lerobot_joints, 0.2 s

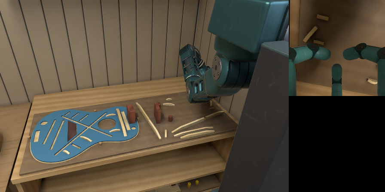R joints 14 43 72 -50 -114 -112, 528 -200 84, -13 -5 -99, 27 96 -8, 24, tips 0 -20 137, 18 10 137, -18 10 136. Torso joints 666. Base. Camera -330 361 665, 82 -24 -52, -28 -96 0
{"j1.pos": 13.6, "j2.pos": 43.4, "j3.pos": 71.8, "j4.pos": -50.0, "j5.pos": -113.7, "j6.pos": -111.9, "grip.pos": 16, "thumb_x.pos": 0.0, "thumb_y.pos": -20.3, "thumb_z.pos": 136.8, "index_x.pos": 17.7, "index_y.pos": 10.2, "index_z.pos": 136.8, "middle_x.pos": -17.9, "middle_y.pos": 10.3, "middle_z.pos": 136.5, "t1.pos": 666.0, "forward.pos": 0.0, "left.pos": 0.0, "turn_left.pos": 0.0}

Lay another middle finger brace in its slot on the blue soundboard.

{"j1.pos": 20.6, "j2.pos": 44.8, "j3.pos": 67.8, "j4.pos": -45.3, "j5.pos": -112.6, "j6.pos": -101.2, "grip.pos": 17, "thumb_x.pos": 0.0, "thumb_y.pos": -20.3, "thumb_z.pos": 136.8, "index_x.pos": 16.9, "index_y.pos": 9.9, "index_z.pos": 136.8, "middle_x.pos": -18.0, "middle_y.pos": 10.0, "middle_z.pos": 136.5, "t1.pos": 666.0, "forward.pos": -0.2, "left.pos": 0.0, "turn_left.pos": 0.0}
